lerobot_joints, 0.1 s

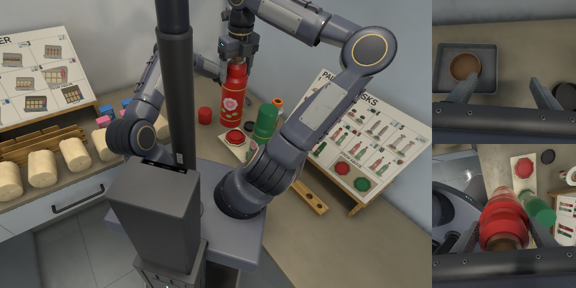R joints 10 24 77 93 -31 101 -157, 308 -46 434, 0 -1 -100, 71 -70 0, 78. L joints -7 72 9 62 -8 23 -41, 681 -36 69, 37 -45 -81, -78 -63 -1, 86. Torso joints 568. Base. Camera -345 -141 819, 67 15 -73, 26 -96 4
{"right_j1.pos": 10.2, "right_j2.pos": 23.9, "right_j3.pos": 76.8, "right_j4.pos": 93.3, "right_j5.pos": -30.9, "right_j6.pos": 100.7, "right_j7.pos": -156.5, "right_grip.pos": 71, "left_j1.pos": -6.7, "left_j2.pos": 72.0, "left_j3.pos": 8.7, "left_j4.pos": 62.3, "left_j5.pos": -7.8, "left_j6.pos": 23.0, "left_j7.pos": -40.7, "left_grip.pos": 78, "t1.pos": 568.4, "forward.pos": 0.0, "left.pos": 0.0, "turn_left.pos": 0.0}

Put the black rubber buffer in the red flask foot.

{"right_j1.pos": 10.2, "right_j2.pos": 23.8, "right_j3.pos": 76.9, "right_j4.pos": 93.3, "right_j5.pos": -30.8, "right_j6.pos": 100.8, "right_j7.pos": -156.5, "right_grip.pos": 60, "left_j1.pos": -7.5, "left_j2.pos": 68.6, "left_j3.pos": 11.8, "left_j4.pos": 70.6, "left_j5.pos": -9.8, "left_j6.pos": 23.9, "left_j7.pos": -45.4, "left_grip.pos": 78, "t1.pos": 568.6, "forward.pos": 0.0, "left.pos": 0.0, "turn_left.pos": 0.0}
